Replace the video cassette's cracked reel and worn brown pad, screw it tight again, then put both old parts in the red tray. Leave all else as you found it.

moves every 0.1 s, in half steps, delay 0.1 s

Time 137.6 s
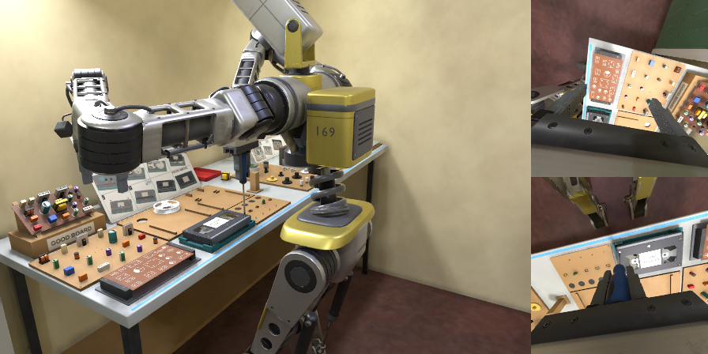C517 R480584528500600500436500423025e497489586 L409565456500600500416500554110e440527393

R502500500500616500500
R502500500500616500500e503472474
R502500500500616500500
R502500498500616500500
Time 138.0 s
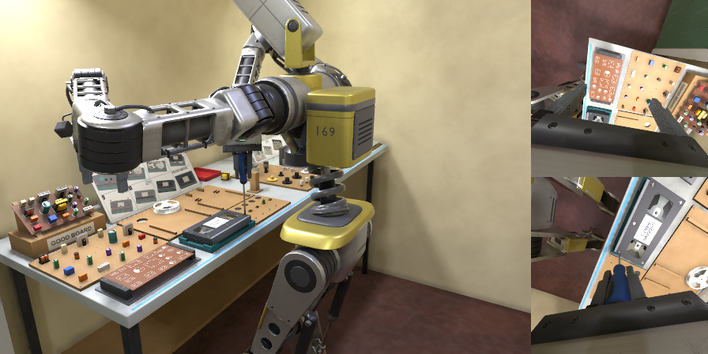C517 R481584529500600500401500512025e499481579 L409565456500600500416500554110e441526393

R502500498500616500500e506470465
R500500498500616500500
R500500498500616500500
R500500498500618500500
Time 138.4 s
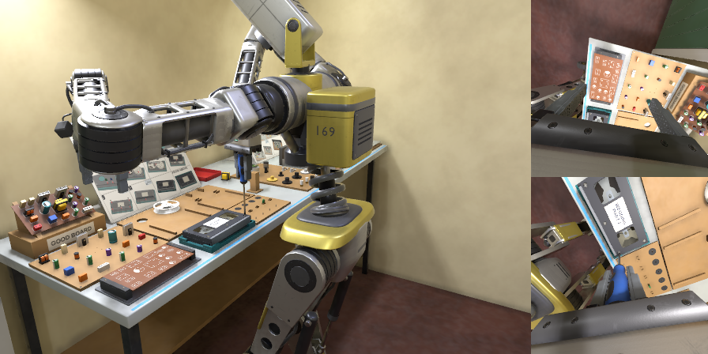C517 R481584528500600500447500585025e500475571 L409565456500600500416500554110e441527393

R500500498502618500500e509466445
R500500498502616500500
R498500498500616500500
R498500498500616500500
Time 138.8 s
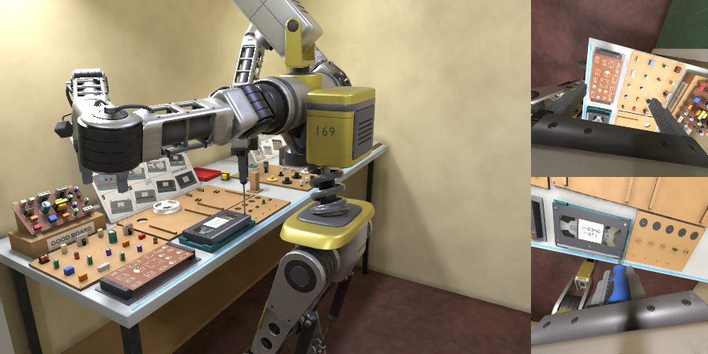C517 R481585528500600501534500594025e502468559 L409565456500600500416500554110e441527393

R500500500500616500500
R500500500500608500500
R500506500500566500500
R500512500500512500500e491508495
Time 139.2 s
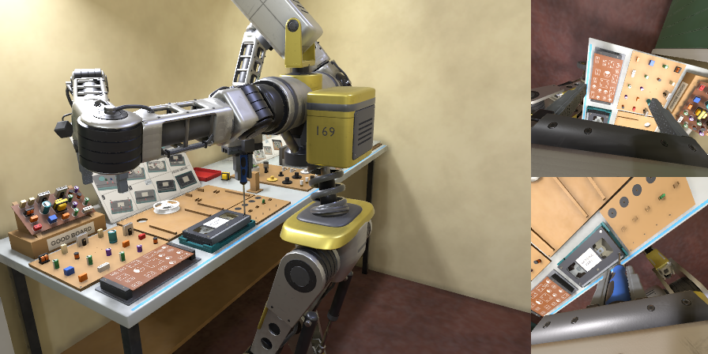C517 R481585527500600500592500539025e504465549 L409565456500600500416500554110e441526393

R502512500500452500500e485516526
R502512500498404500500
R502512502498384498500
R502512502498380498500
